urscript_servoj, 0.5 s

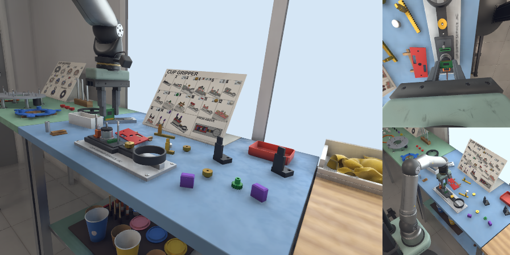R joints -25 17 -2 110 1 54 111, 460 179 121, 0 0 -100, -100 -2 0, 31. Torso joints 475. Base. Camera 116 -368 246, 79 56 -25, 59 -80 8
servoj([-0.4291, 0.2914, -0.0304, 1.9164, 0.0143, 0.9370, 1.9445])
rq_move(184)
set_torso([0.475])
set_base([0.000, 0.000, 0.0000])

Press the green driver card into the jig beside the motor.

servoj([-0.4040, 0.3550, -0.0415, 1.9815, 0.0185, 0.8084, 1.9047])
rq_move(255)
